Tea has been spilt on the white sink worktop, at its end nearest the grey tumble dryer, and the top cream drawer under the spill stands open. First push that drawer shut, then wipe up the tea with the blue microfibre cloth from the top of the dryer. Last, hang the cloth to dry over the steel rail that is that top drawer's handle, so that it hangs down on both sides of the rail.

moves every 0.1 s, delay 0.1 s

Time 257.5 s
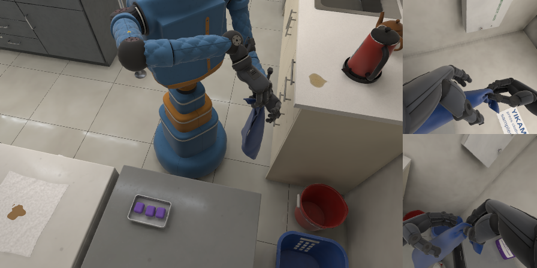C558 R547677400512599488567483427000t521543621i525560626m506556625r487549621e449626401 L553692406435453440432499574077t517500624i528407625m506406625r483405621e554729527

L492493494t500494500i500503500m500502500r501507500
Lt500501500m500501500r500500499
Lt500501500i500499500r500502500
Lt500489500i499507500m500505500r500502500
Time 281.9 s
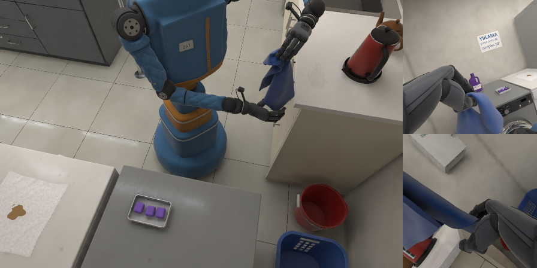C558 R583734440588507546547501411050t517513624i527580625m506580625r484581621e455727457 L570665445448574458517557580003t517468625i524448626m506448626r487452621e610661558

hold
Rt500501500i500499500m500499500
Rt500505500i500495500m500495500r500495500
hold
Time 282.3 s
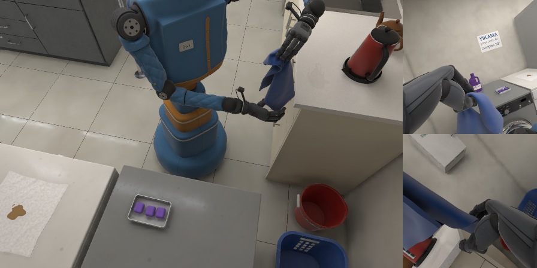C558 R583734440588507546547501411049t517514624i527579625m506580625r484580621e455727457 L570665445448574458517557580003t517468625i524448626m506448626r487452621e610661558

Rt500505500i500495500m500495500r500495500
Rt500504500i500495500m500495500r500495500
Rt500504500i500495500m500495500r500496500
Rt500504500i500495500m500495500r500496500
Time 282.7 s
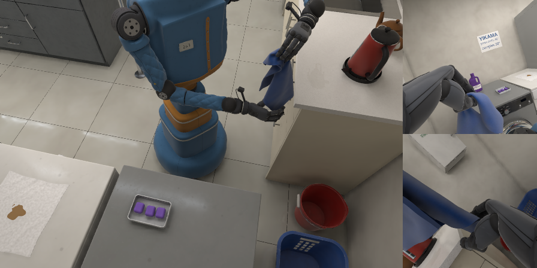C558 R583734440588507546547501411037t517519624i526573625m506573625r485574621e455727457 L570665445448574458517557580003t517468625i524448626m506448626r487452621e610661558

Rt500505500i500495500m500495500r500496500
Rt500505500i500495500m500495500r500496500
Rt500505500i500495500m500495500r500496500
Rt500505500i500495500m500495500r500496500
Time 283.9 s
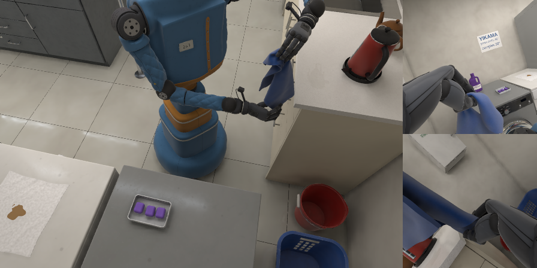C558 R583734440588507546547501411002t517536625i524555626m506554625r486559621e455727457 L570665445448574458517557580003t517468625i524448626m506448626r487452621e610661558

Ri499494499r500495500
Rt501513496i499492497m500495497r501491500
Rt502520493i499489496m500493496r501492500
Rt502524491i499486495m500492496
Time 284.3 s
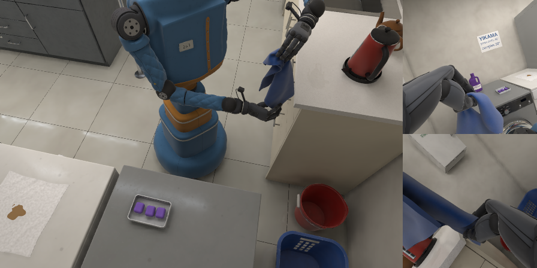C558 R583734440588507546547501411000t517537625i524553625m506554626r487550621e455727457 L570665445448574458517557580003t517468625i524448626m506448626r487452621e610661558

hold
hold
Rm500491496
Rt503525491
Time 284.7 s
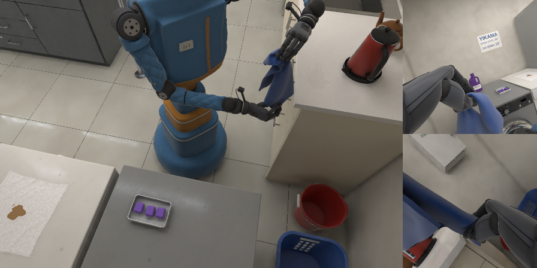C558 R583734440588507546547501411000t517536625i524551625m506554626r487548621e455727457 L570665445448574458517557580003t517468625i524448626m506448626r487452621e610661558

hold
R498498500i499487495
hold
hold
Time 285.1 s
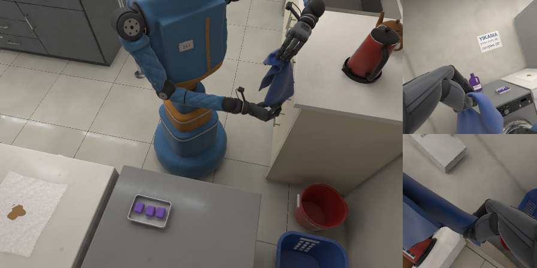C558 R583734439588507546547501411000t517536625i524551625m506554626r487548621e455727457 L570665445448574458517557580003t517468625i524448626m506448626r487452621e610661558

hold
hold
R498497501 L500500503500501499500
R497492502500499500500 L507505517502502497500
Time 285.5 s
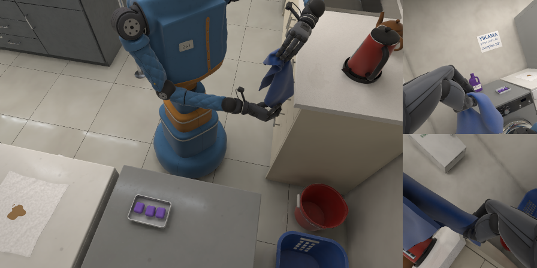C558 R583734439588507546547501411000t517536625i524551625m506554626r487548621e455727457 L570665445448574458517557580003t517468625i524448626m506448626r487452621e610661558

R497485504500498500500e498500496 L515511532504502494500
R497482505500497500500e497499493 L519514540504503493500
R496483505501497500500e498499493 L520515540504504493500
R496483504501497500500 L520515539505504493500
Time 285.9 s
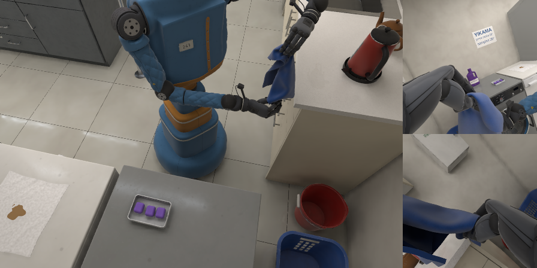C558 R582728441587507549549501413000t517536625i524551625m506554626r487548621e454727456 L578671460453580463524552582003t517468625i524448625m506448626r487452621e607657569

R496483504501497500500 L520515539505503493500
R496482504501497499500e498498489 L520515540505503493500
R496483504500497500500e498497485 L519515540505504493500
R497483504500497500500e499496486 L519515539505504493500
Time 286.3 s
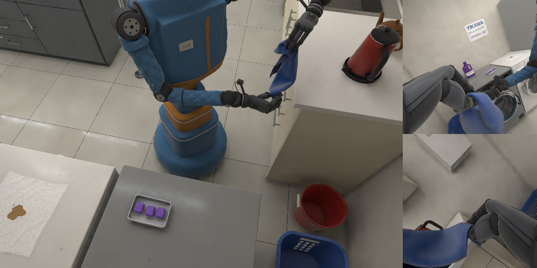C558 R581720443584507554554502416000t517536625i524551625m506554626r487548621e452727452 L589679479461588472534542584003t517468625i524448625m506448626r487452621e599648585

R497482505501497500500e500496487 L520515539505503493500e486491519
R498482505501497500500 L518515538505503492500
R499481506500496500500 L516515535504503492500
R502479509498495499500 L512516530502501489500
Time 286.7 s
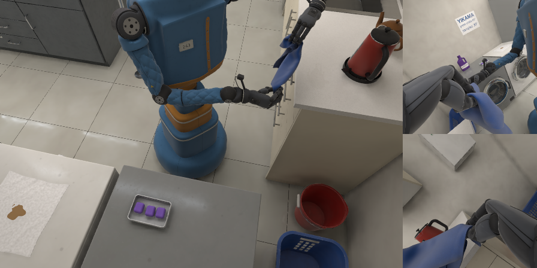C558 R581713446581507558558503418000t517536625i524551625m506554626r487548621e452725447 L598687496470593479542533585003t517468625i524448625m506448626r487452621e593644593

R506476510496495499500 L508515525501499485500
R508475512495495499500e513487484 L505515522500498483500
R509474513494495498500e514484479 L503516521499498483500
R510474513494495498500m500491496e515481476 L503516520499498483500
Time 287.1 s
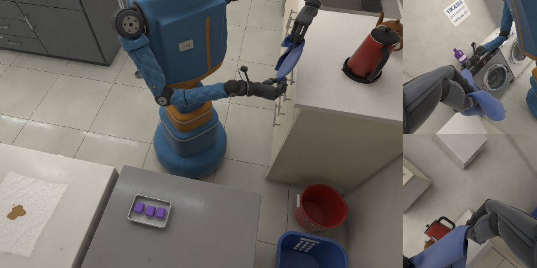C558 R584704450577509563563497422000t517536625i524551625m506553626r487548621e455722443 L601694505490597478546524586003t517468625i524448625m506448626r487452621e586640599

R510474513495494498500e517478476 L503516519499498483500
R510473513495494499500e517477478 L503516519499498484500
R510473514494495499500e518475478 L503517519499497484500
R510474514494495498500e518471478 L503517519499497483500
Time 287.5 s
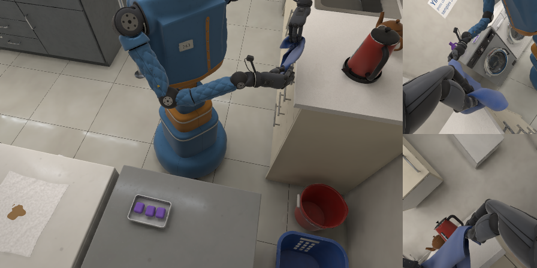C558 R589693456572513568569490429000t517536625i524551625m506553626r487548621e462713433 L604702514515596477548513587003t517468625i524449625m506448626r487452621e576635606

R510474513495495498500e518467478 L503516519500498483500
R510473513495495499500e518464480 L503516519500498483500
R509475512495495499500e517465483 L503516518499498485500
R504484507496497499500 L501509511499498491500
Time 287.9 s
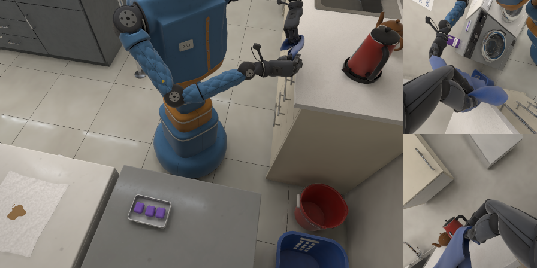C558 R595681463566518573575482436000t517536625i524551625m506553626r487548621e472696423 L608710523542588476546502589004t517469625i524449625m506448626r487452621e565633612

R500494502 L499502504500499497500
hold
hold
hold
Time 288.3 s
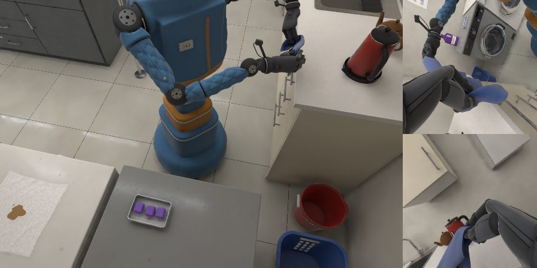C558 R595680464566519573575480437000t517536625i524551625m506553626r487548621e473694422 L608711523545586477546501589004t517469625i524449625m506448626r487451622e564633612

hold
hold
hold
hold
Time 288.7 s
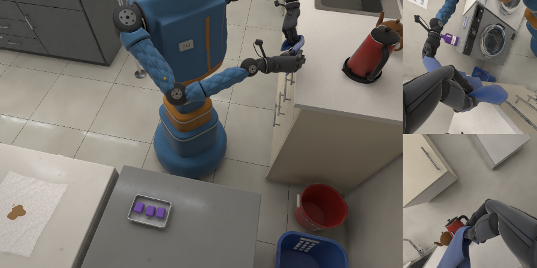C558 R595680464566519573575480437000t517536625i524551625m506553626r487548621e473694422 L608711523544586477546501589004t517469625i524449625m506448626r487451622e564633612

hold
hold
hold
hold
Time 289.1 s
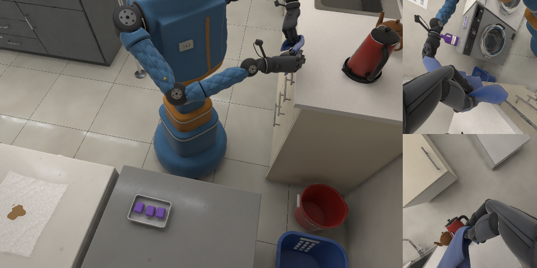C558 R595680464566519573575480437000t517536625i524551625m506552626r487548621e473694422 L608711523544587477546501589004t517469625i524449625m506448626r487451622e565633612

hold
hold
hold
hold
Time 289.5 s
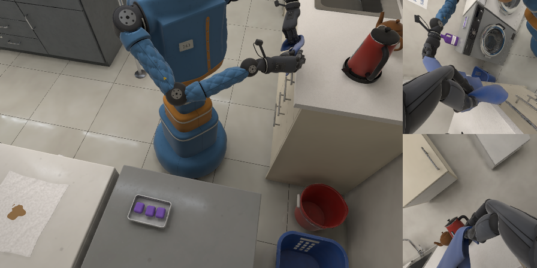C558 R595680464566519573575480437000t517536625i524551625m506552626r487548621e473694422 L608711523544587477546501589004t517469625i524449625m506448626r487451622e565633612

hold
hold
hold
hold
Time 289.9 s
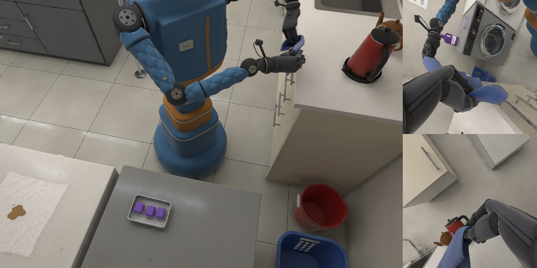C558 R595680464566519573575480437000t517536625i524551625m506552626r487548621e473694422 L608711523544587477546501589004t517469625i524449625m506448626r487451622e565633612

hold
hold
hold
hold
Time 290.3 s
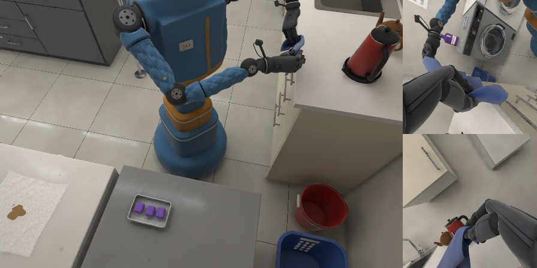C558 R595680464566519573575480437000t517536625i524551625m506552626r487548621e473694422 L608711523544587477546501589004t517469625i524449625m506448626r487451622e565633612

hold
hold
hold
hold
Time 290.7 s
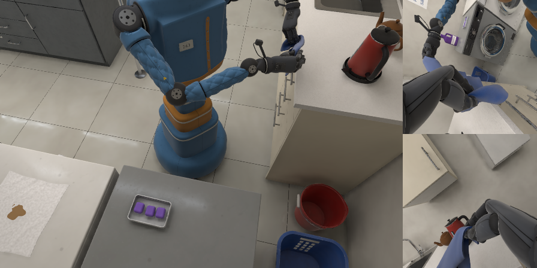C558 R595680464566519573575480437000t517536625i524551625m506552626r487548621e473694422 L608711523544587477546501589004t517469625i524449625m506448626r487451622e565633612

hold
hold
hold
hold
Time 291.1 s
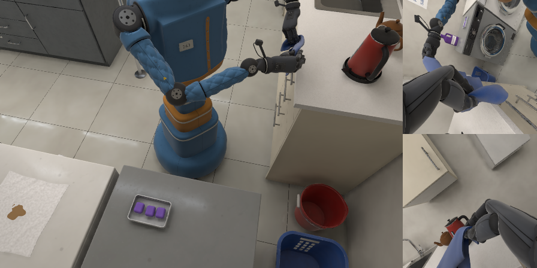C558 R595680464566519573575480437000t517536625i524551625m506552626r487548621e473694422 L608711523544587477546501589004t517469625i524449625m506448626r487451622e565633612

hold
hold
hold
hold
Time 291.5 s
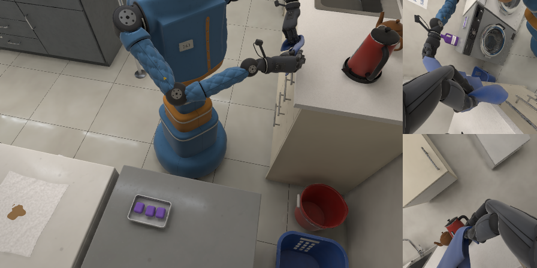C558 R595680464566519573575480437000t517536625i524551625m506552626r487548621e473694422 L608711523544587477546501589004t517469625i524449625m506448626r487451622e565633612

hold
hold
hold
hold
